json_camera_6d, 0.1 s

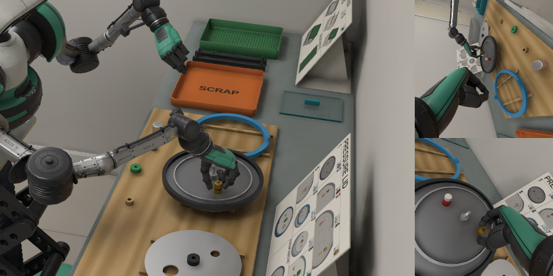R 25 115 1754, -6 84 53, 93 -15 34, 23, tips 15 28 125, 24 66 125, 6 66 125, -10 40 66, -22 39 59. L -70 -198 2001, 60 66 46, -3 -55 83, 0, tips 12 -41 123, 17 -49 125, 7 -45 63, -10 -43 56, -22 -42 51. Base. Camera 1149, 6 -84 -55
{"right": {"position": [0.025, 0.115, 1.754], "rotation": [-0.364, -0.518, 0.774, 0.929, -0.146, 0.340], "gripper": 0.023, "thumb": [0.015, 0.028, 0.125], "index": [0.024, 0.066, 0.125], "middle": [0.006, 0.066, 0.125], "ring": [-0.010, 0.040, 0.066], "little": [-0.022, 0.039, 0.059]}, "left": {"position": [-0.070, -0.198, 2.001], "rotation": [-0.803, 0.507, 0.312, -0.025, -0.552, 0.833], "gripper": 0.000, "thumb": [0.012, -0.041, 0.123], "index": [0.017, -0.049, 0.125], "middle": [0.007, -0.045, 0.063], "ring": [-0.010, -0.043, 0.056], "little": [-0.022, -0.042, 0.051]}, "base": [0.000, 0.000, 0.000]}

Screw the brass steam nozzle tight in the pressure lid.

{"right": {"position": [0.027, 0.115, 1.753], "rotation": [-0.705, -0.418, 0.573, 0.707, -0.350, 0.614], "gripper": 0.023, "thumb": [0.014, 0.027, 0.125], "index": [0.024, 0.066, 0.125], "middle": [0.006, 0.066, 0.125], "ring": [-0.010, 0.041, 0.065], "little": [-0.021, 0.039, 0.059]}, "left": {"position": [-0.069, -0.198, 2.001], "rotation": [-0.803, 0.507, 0.312, -0.026, -0.553, 0.833], "gripper": 0.000, "thumb": [0.018, -0.067, 0.112], "index": [0.022, -0.025, 0.111], "middle": [0.007, -0.045, 0.063], "ring": [-0.010, -0.043, 0.056], "little": [-0.022, -0.042, 0.051]}, "base": [0.000, 0.000, 0.000]}
